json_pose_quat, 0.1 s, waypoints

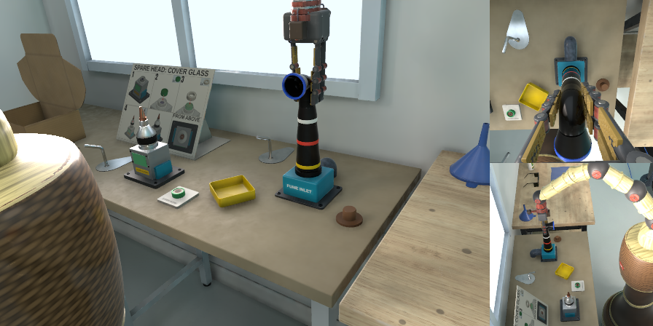R 625 -336 267, -1 0 -100, -21 -98 0, 37. Base. Camera -232 -583 515, 81 40 -43, 41 -91 -8
{"arm": {"position": [0.625, -0.336, 0.267], "rotation": [0.002, 0.995, -0.104, -0.005], "gripper": 0.037}, "base": [0.000, 0.000, 0.000]}

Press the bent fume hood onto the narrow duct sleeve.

{"arm": {"position": [0.625, -0.336, 0.268], "rotation": [0.003, 0.995, -0.104, -0.007], "gripper": 0.062}, "base": [0.000, -0.001, 0.000]}
